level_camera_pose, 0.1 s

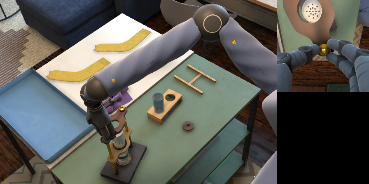R -284 1243 917, 0 100 0, 67 0 -75, 14, tips 0 -18 176, 15 18 178, -15 18 178. Camera 1576, -8 73 67, 99 11 0
R429811479500600500567500425014t500500500i500500500m500500500

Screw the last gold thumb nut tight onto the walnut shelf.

R429811479500600501558500418000t500523489i500481492m500482493
